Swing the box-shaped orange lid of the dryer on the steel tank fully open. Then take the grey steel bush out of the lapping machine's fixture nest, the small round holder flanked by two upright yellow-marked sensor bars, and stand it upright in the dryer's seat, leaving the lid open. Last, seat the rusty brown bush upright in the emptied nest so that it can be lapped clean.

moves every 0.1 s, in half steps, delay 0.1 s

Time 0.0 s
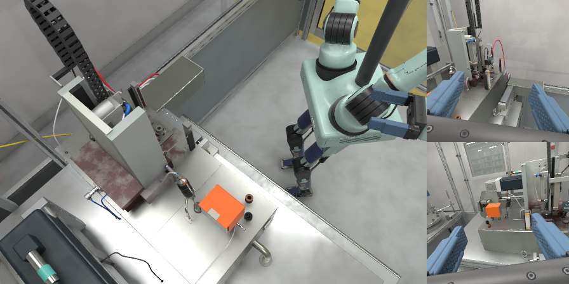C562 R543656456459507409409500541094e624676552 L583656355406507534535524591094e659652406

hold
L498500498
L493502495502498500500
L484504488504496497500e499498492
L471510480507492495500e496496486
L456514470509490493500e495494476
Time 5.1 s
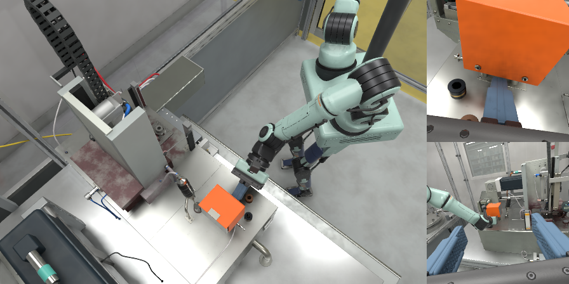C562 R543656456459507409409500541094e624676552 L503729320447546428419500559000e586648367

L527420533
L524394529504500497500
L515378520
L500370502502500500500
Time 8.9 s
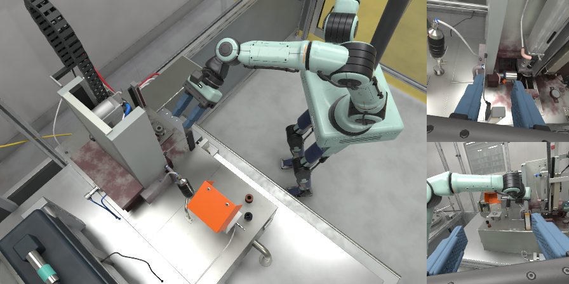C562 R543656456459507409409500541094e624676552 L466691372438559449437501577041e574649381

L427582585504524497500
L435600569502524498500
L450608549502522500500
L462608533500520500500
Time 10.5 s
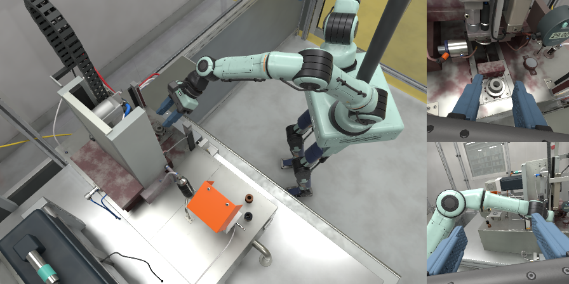C562 R544656456459507409409500541094e624676552 L447721390430562464455500589044e556662388

L465548483
L474542487
L485528494
hold
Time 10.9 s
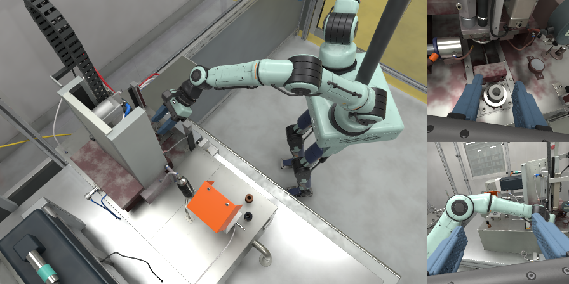C562 R543656456459507409409500541094e624676552 L442728388430562464455500589044e551667389

hold
L498500498500500500460
L500500498500500500460
L500500500500500500462
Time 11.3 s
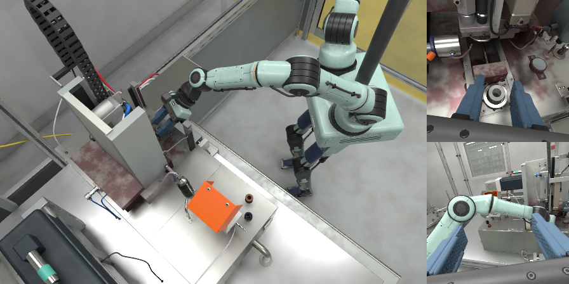C562 R543656456459507409409500541094e624676552 L441730388430562464455500589024e550668389

L500500500
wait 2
L500482500
L502460500
L508426503
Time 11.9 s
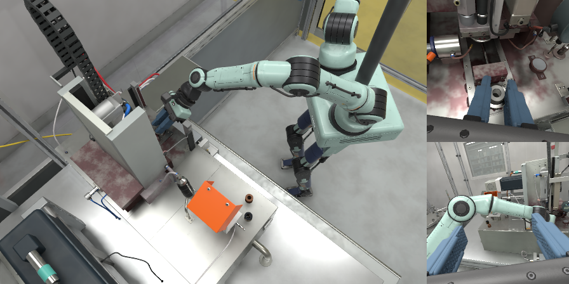C562 R543656456459507409409500541094e624676552 L441729388430562464455500589022e550668389

L521402505
L532380512
L544368510
L559366502500496500500
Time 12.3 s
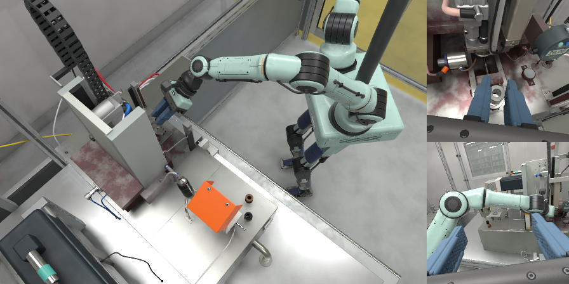C562 R543656456459507409409500541094e624676552 L444714388430562464455500589022e554663387

L573372488500492502500
L590396462498486502500
L603420438497482505500
L612452416495476505500
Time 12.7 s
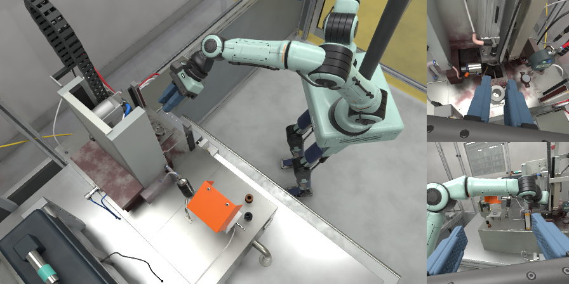C562 R543656456459507409409500541094e624676552 L455695386431561461451500587022e565654385

L616476401495474507500
L614498392495472507500
L612512386495472507500
L605524381493472507500
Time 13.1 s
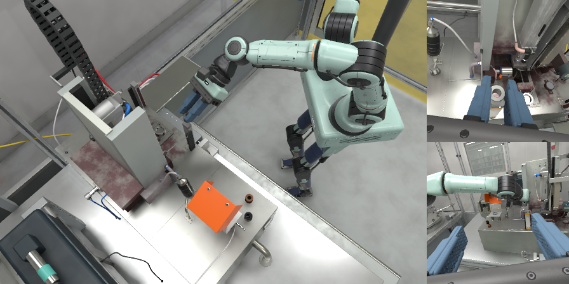C562 R543656456459507409409500541094e624676552 L473691371434557451440500580022e580647378

L599534380493474507500
L588546379493476507500
L580556378493478507500
L572564377493480507500
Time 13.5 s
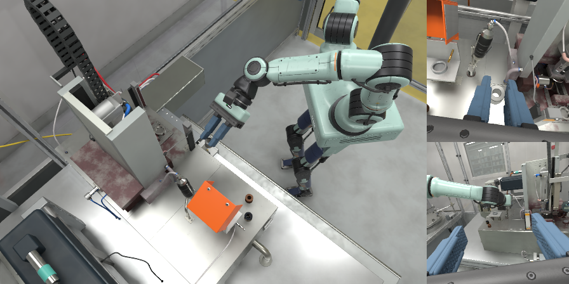C562 R543656456459507409409500541094e624676552 L488696353439552440430500571022e593644373

L568568378491480507500
L563568382491482507500
L556564393493484507500
L545552415495486505500
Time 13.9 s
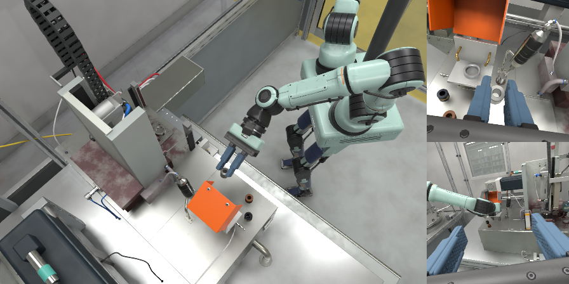C562 R543656456459507409409500541094e624676552 L498706334444547432423500563022e597644370

L534538439497490505500
L521522463
hold
hold
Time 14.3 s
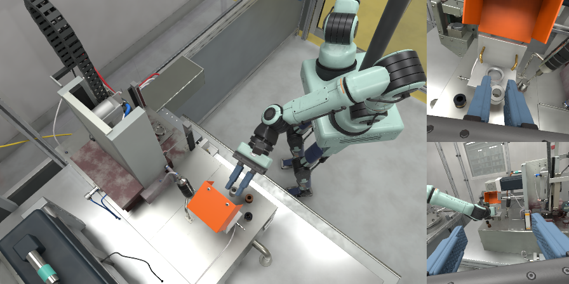C562 R543656456459507409409500541094e624676552 L503712324447544428420500559022e597644368

hold
hold
L490502487
L480502472
L466504454
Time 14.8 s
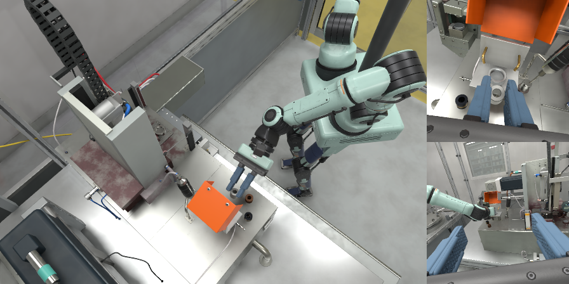C562 R543656456459507409409500541094e624676552 L504712323447544428419500559022e597645368

L458504443
L458504445498500500500
L467502454
L478504473
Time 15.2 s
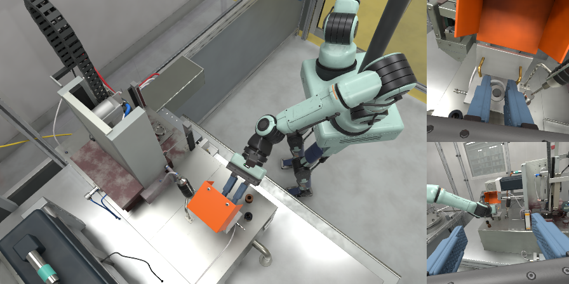C562 R543656456459507409409500541094e624676552 L498713316447544428419500559022e591646367

L490508487
L497508494500500500500
L500508500
L502508502
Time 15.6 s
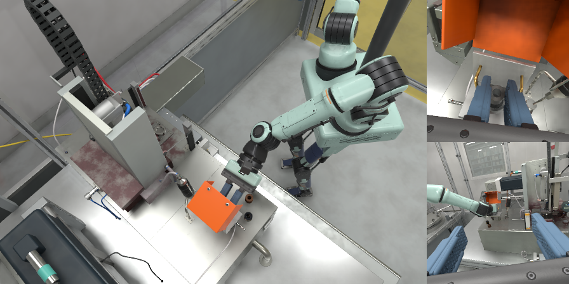C562 R543656456459507409409500541094e624676552 L495714312447543427419500559022e588648367

L503506504
L503506504505500495500
L500508500509500493500
L497508496516500488500
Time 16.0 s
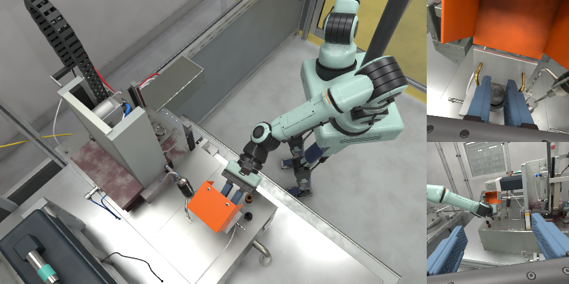C562 R543656456459507409409500541094e624676552 L496715313447544428419500559022e588648367

L497510494520500485500
L497508494522500483500
L495508497522500485500
hold
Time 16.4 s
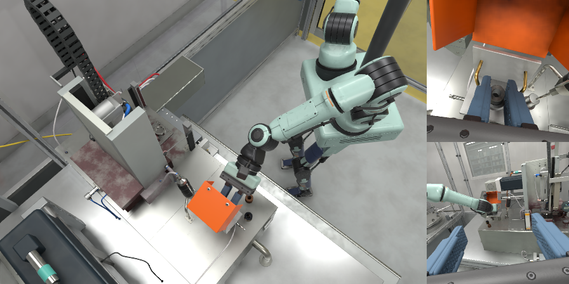C562 R543656456459507409409500541094e624676552 L495717312451555432419501559022e588648367

L498504498509500495500
L498502500
hold
hold
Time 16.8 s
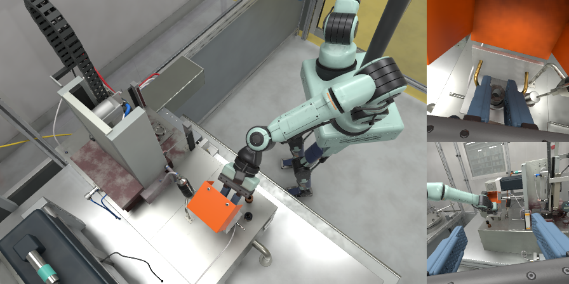C562 R544656456459507409409500541094e624676552 L495717312454561436419500559022e587648366

hold
L498502500500500500514
L498502500500500500507
L500500502500500500497
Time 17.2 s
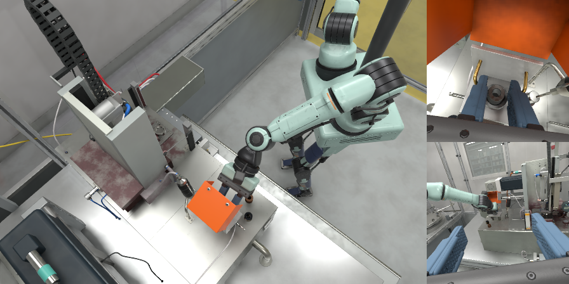C562 R543656456459507409409500541094e624676552 L495717312454561436419500559029e587648366

L510494511
L519486524
L534482540502502498500
L545484552504502497509
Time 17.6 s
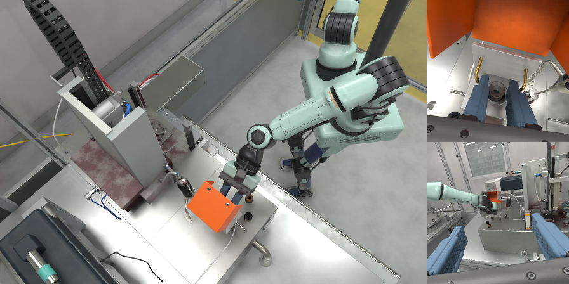C562 R543656456459507409409500541094e624676552 L496716314453561436419500559028e589648367

L569494561511506490500
L588508567516510486505
L598516567522512483500
L598520565522514483500
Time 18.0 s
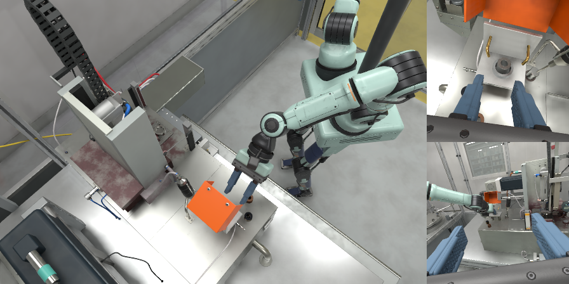C562 R543656456459507409409500541094e624676552 L507715323454567441421501562042e599644367

L580518554518512485500
L560516540515508488500
L535510523
L518506512505502495505
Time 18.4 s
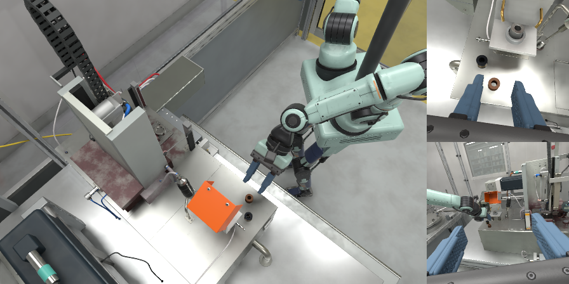C562 R544656456459507409409500541094e624676552 L519718331456575450425500566042e612643368

hold
hold
L500500500500500500497
hold
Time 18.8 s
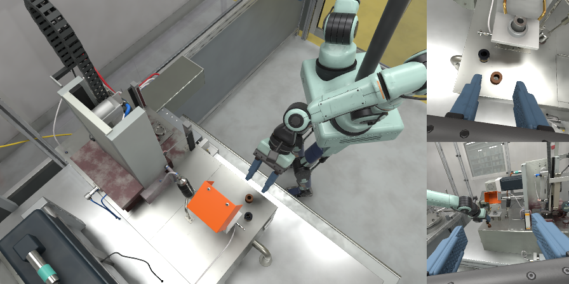C562 R543656456459507409409500541094e624676552 L521719332457576452426500567047e613643368

L500500500500500500500
hold
L500500500
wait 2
L495512495
L488524487
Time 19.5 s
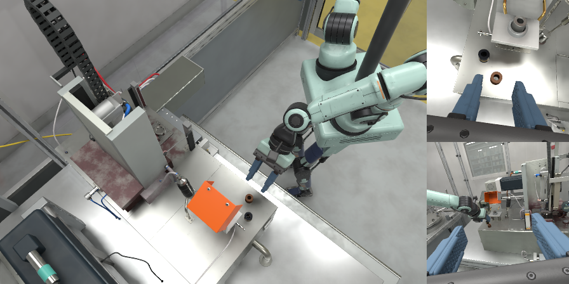C562 R543656456459507409409500541094e624676552 L521718332457576452426500567044e613643368

L481542476
L474552471
L474556469
L476552473
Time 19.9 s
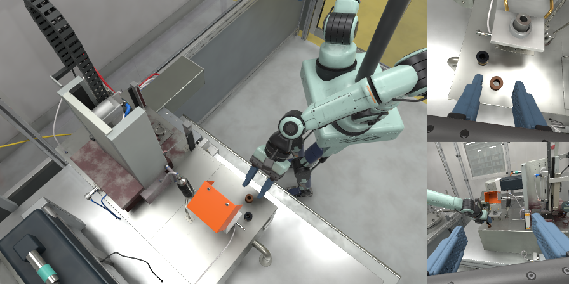C562 R543656456459507409409500541094e624676552 L517726328457577452426500567044e606643367

L481542478
L488532484
L491520491
hold
